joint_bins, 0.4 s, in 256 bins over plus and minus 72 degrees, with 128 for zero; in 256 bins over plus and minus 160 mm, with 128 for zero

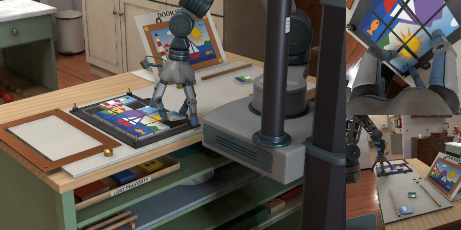R joints 58 -98 19 128 -7 27 134, 372 102 856, 0 15 -99, 0 -99 -15, 50, tips 0 -34 157, 97 0 156, 0 36 157, -97 0 156. Torso joints 589. Base. Camera -838 1086 1493, 72 -58 -38, -64 -77 -2

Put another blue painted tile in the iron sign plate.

128 129 132 128 128 124 127 57 128 128 128 130 128 127 128 130 129 126 128 127 128 128 128 128
